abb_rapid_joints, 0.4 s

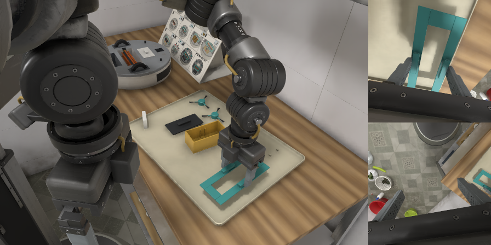R joints 108 25 -97 143 -77 10 -152, 349 -168 335, 0 0 -100, 0 100 0, 110. L joints 74 15 -106 75 -67 -10 18, 537 148 73, 0 0 -100, 75 -67 0, 70. Torso joints 876. Base. Camera 478 -370 668, -12 76 -64, 99 16 0
T_ROB_R: MoveAbsJ [107.5,25.0,-97.1,143.4,-77.4,9.6,-151.5], vmax, fine, tool0;
T_ROB_R: g_MoveTo 110.0;
T_ROB_L: MoveAbsJ [74.3,15.5,-105.7,75.4,-66.8,-9.9,18.2], vmax, fine, tool0;
T_ROB_L: g_MoveTo 69.8;
Set_torso [875.9];
Set_base [0.0,0.0,0.0];

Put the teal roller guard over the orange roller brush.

T_ROB_R: MoveAbsJ [107.5,24.9,-97.1,143.4,-77.4,9.6,-151.4], vmax, fine, tool0;
T_ROB_L: MoveAbsJ [78.0,23.7,-102.6,90.3,-72.4,-10.9,28.9], vmax, fine, tool0;
T_ROB_L: g_MoveTo 59.8;
